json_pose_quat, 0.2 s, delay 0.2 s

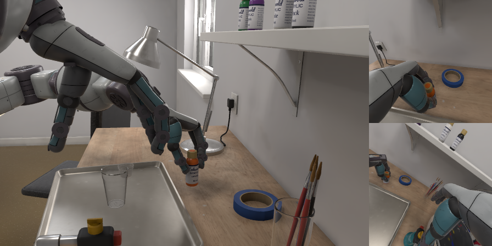R 601 30 273, 0 0 -100, 100 0 0, 119, tips 21 -14 152, 30 130 154, 6 130 155. L 774 334 101, 23 -32 -92, -83 -56 -1, 24, tips 22 -35 153, 30 -79 154, 6 -79 155. Camera 655 -423 421, 12 96 -27, 99 -13 1
{"right": {"position": [0.601, 0.030, 0.273], "rotation": [0.000, 0.707, 0.707, 0.000], "gripper": 0.119, "thumb": [0.021, -0.014, 0.152], "index": [0.030, 0.130, 0.154], "middle": [0.006, 0.130, 0.155]}, "left": {"position": [0.774, 0.334, 0.101], "rotation": [0.089, 0.865, -0.459, 0.181], "gripper": 0.024, "thumb": [0.022, -0.035, 0.153], "index": [0.030, -0.079, 0.154], "middle": [0.006, -0.079, 0.155]}}

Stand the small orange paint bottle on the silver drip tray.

{"right": {"position": [0.600, 0.030, 0.273]}, "left": {"position": [0.724, 0.242, 0.101], "rotation": [0.108, 0.822, -0.533, 0.169], "gripper": 0.009, "thumb": [0.022, -0.044, 0.151], "index": [0.030, -0.074, 0.153], "middle": [0.006, -0.074, 0.153]}}
